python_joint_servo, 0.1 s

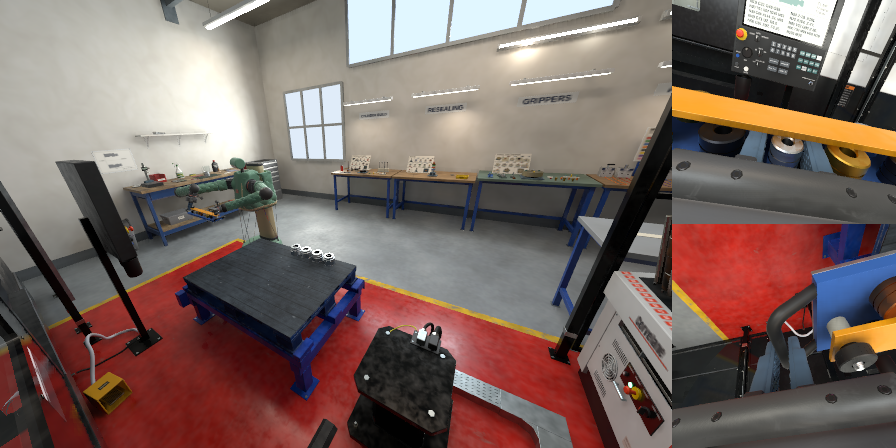R joints 88 29 -77 116 64 -98 80, 737 13 909, 49 1 -87, -2 100 0, 12. L joints 102 62 -119 136 -18 -76 -71, 736 264 902, 100 1 6, 1 -100 2, 31. Torso joints 453. Base. Camera 1693 2344 1537, -77 -51 -39, -53 84 -5
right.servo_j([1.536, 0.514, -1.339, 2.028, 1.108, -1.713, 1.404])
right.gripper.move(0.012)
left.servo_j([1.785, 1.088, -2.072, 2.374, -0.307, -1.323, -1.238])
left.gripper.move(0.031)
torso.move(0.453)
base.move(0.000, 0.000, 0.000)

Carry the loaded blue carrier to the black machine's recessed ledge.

right.servo_j([1.536, 0.514, -1.339, 2.030, 1.105, -1.717, 1.414])
right.gripper.move(0.000)
left.servo_j([1.792, 1.089, -2.072, 2.374, -0.310, -1.321, -1.252])
torso.move(0.454)
base.move(0.016, 0.000, 0.000)
